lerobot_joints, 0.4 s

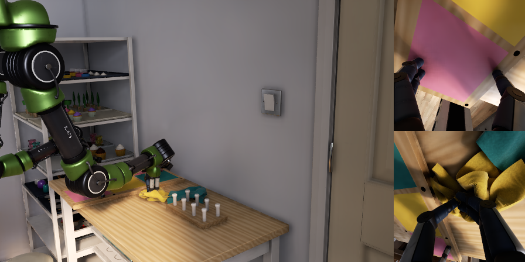R joints -16 15 83 51 -77 112, 549 34 802, 0 26 -97, -15 -95 -26, 0, tips 0 -8 145, 12 2 146, -12 3 146. L joints 7 -20 126 -142 93 -69, 349 185 810, 1 1 -100, 36 -93 -1, 126, tips 0 73 144, 12 -72 145, -12 -73 145. Torso joints 600. Base. Camera -204 -1303 1383, 59 78 -21, 80 -60 -3
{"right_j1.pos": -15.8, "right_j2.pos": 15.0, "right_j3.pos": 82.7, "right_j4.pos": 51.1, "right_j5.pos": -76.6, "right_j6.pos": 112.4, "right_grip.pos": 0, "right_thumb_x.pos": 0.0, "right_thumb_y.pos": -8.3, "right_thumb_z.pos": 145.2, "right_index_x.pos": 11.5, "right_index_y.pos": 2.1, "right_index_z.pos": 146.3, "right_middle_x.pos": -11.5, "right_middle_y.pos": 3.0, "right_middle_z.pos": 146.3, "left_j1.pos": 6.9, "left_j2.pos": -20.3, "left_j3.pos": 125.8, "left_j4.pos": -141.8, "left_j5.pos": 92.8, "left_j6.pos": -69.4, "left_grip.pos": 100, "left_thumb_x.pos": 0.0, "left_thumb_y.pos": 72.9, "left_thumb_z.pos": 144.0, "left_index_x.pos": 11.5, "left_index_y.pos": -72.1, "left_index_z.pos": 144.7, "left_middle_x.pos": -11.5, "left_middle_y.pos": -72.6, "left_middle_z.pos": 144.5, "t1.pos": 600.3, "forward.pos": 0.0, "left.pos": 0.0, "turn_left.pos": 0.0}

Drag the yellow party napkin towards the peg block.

{"right_j1.pos": -15.7, "right_j2.pos": 14.3, "right_j3.pos": 83.8, "right_j4.pos": 50.9, "right_j5.pos": -77.2, "right_j6.pos": 112.7, "right_grip.pos": 0, "right_thumb_x.pos": 0.0, "right_thumb_y.pos": 24.5, "right_thumb_z.pos": 122.2, "right_index_x.pos": 11.5, "right_index_y.pos": -23.1, "right_index_z.pos": 130.9, "right_middle_x.pos": -11.5, "right_middle_y.pos": -22.6, "right_middle_z.pos": 130.9, "left_j1.pos": 7.6, "left_j2.pos": -20.5, "left_j3.pos": 123.5, "left_j4.pos": -141.4, "left_j5.pos": 91.2, "left_j6.pos": -70.9, "left_grip.pos": 89, "left_thumb_x.pos": 0.0, "left_thumb_y.pos": 68.1, "left_thumb_z.pos": 145.9, "left_index_x.pos": 11.5, "left_index_y.pos": -67.4, "left_index_z.pos": 146.6, "left_middle_x.pos": -11.5, "left_middle_y.pos": -66.8, "left_middle_z.pos": 147.3, "t1.pos": 598.8, "forward.pos": 0.0, "left.pos": 0.0, "turn_left.pos": 0.0}
